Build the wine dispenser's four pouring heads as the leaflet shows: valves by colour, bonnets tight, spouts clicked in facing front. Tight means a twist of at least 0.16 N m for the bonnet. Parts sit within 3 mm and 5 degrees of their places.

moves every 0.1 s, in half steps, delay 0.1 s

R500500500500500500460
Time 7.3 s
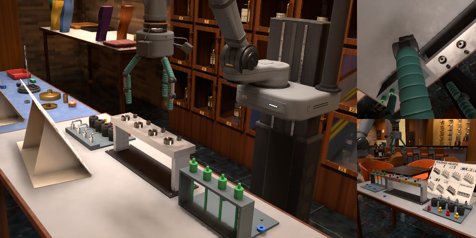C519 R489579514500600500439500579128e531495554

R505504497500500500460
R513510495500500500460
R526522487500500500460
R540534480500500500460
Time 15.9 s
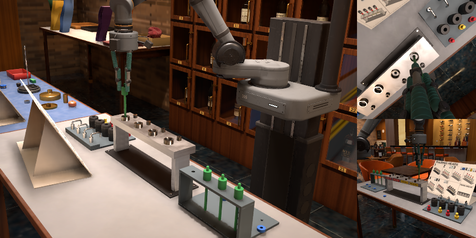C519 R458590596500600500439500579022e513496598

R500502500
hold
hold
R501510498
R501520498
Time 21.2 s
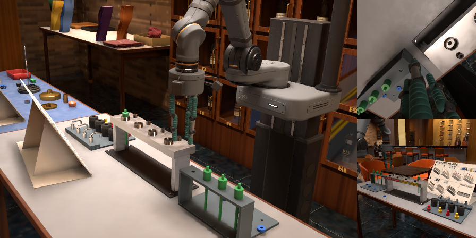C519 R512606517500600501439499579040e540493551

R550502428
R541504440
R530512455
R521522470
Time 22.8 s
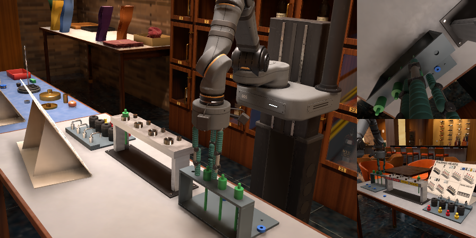C519 R527621496500600500439500579040e544502529

hold
hold
hold
hold
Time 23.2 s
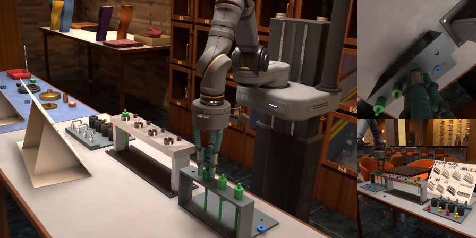C519 R527621496500600500439500579022e544502529

hold
R500500500500500500492
hold
hold
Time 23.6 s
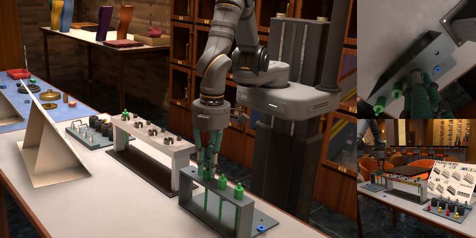C519 R527621496500600500439500579022e544502529

hold
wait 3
R498490499
R498476499
R500460500
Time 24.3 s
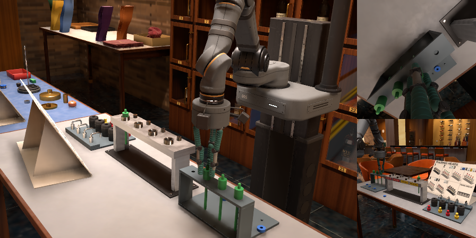C519 R527620496500600500439500579022e544501530

R500446502
R500438500
R500436498
R500436498
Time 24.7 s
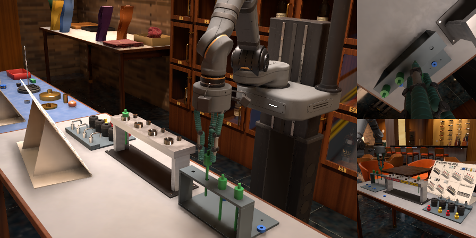C519 R527606496500600500439500579022e548496537

R500436500
R502436500
R500436502
R497438505
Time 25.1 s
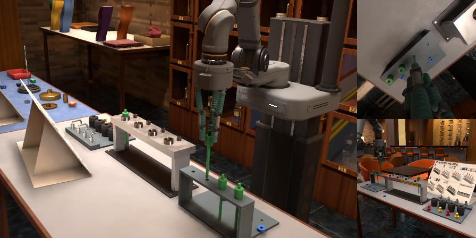C519 R527593496500600499439500579022e551493542

R489442513
R473456533
R458472556
R449488575
